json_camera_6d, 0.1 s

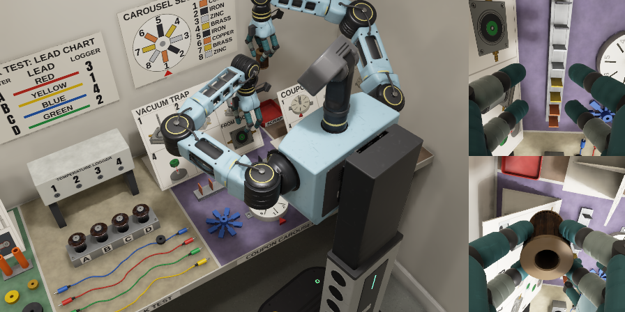R 93 -341 1653, 6 70 71, 66 51 -55, 20, tips 18 -18 130, 19 18 130, -19 19 130, -19 -19 130. L 43 -109 1641, 5 70 71, 53 59 -61, 34, tips 19 25 131, 19 -25 131, -19 -25 131, -19 25 131. Base. Camera 1315, -5 -70 -71
{"right": {"position": [0.093, -0.341, 1.653], "rotation": [0.751, -0.501, 0.430, 0.658, 0.512, -0.552], "gripper": 0.020, "thumb": [0.018, -0.018, 0.130], "index": [0.019, 0.018, 0.130], "middle": [-0.019, 0.019, 0.130], "ring": [-0.019, -0.019, 0.130]}, "left": {"position": [0.043, -0.109, 1.641], "rotation": [0.849, -0.405, 0.338, 0.526, 0.590, -0.613], "gripper": 0.034, "thumb": [0.019, 0.025, 0.131], "index": [0.019, -0.025, 0.131], "middle": [-0.019, -0.025, 0.131], "ring": [-0.019, 0.025, 0.131]}, "base": [0.000, 0.000, 0.000]}

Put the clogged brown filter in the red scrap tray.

{"right": {"position": [0.094, -0.340, 1.651], "rotation": [0.751, -0.500, 0.431, 0.658, 0.514, -0.550], "gripper": 0.006, "thumb": [0.018, -0.012, 0.128], "index": [0.023, 0.008, 0.127], "middle": [-0.015, 0.007, 0.126], "ring": [-0.015, -0.007, 0.126]}, "left": {"position": [0.044, -0.109, 1.639], "rotation": [0.850, -0.404, 0.339, 0.525, 0.591, -0.612], "gripper": 0.035, "thumb": [0.018, 0.026, 0.131], "index": [0.019, -0.025, 0.131], "middle": [-0.019, -0.025, 0.131], "ring": [-0.019, 0.025, 0.131]}, "base": [0.011, 0.000, 0.026]}
